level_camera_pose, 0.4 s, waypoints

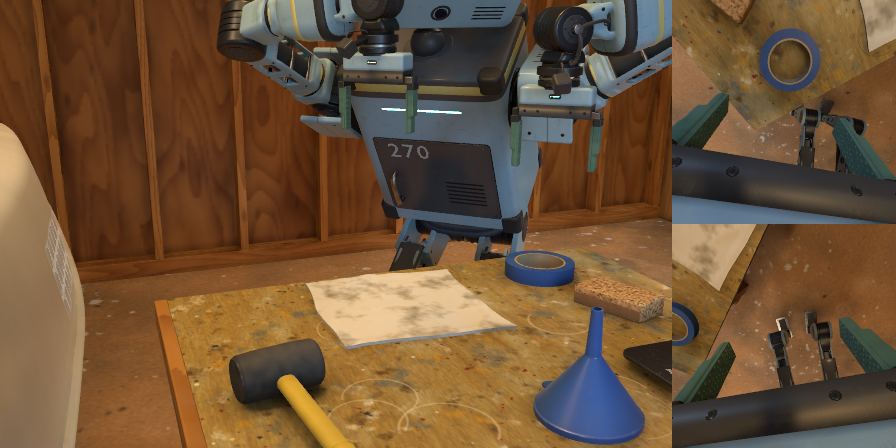R 70 186 1268, 0 100 0, -89 0 45, 110. L 351 235 1169, 0 100 0, -89 0 45, 110. Camera 1179, 0 28 96, 100 1 0
R518546567500600500411500545110 L588559542500600500411500545110

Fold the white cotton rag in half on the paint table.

R516548564498600497412500547094 L585560542499600500414499551093
